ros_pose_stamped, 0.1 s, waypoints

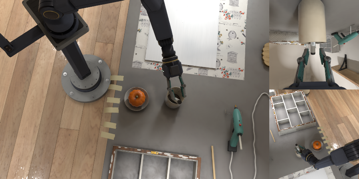R 598 210 129, 84 -33 -44, 36 93 0, 34. Camera 726 -106 1255, -22 16 -96, 61 80 0
pose: {position: {x: 0.5976, y: 0.2100, z: 0.1286}, orientation: {x: 0.158, y: 0.833, z: -0.098, w: 0.521}}
gripper: {position: 0.0338}

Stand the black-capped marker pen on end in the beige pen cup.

pose: {position: {x: 0.5983, y: 0.2094, z: 0.1286}, orientation: {x: 0.158, y: 0.833, z: -0.097, w: 0.521}}
gripper: {position: 0.0913}
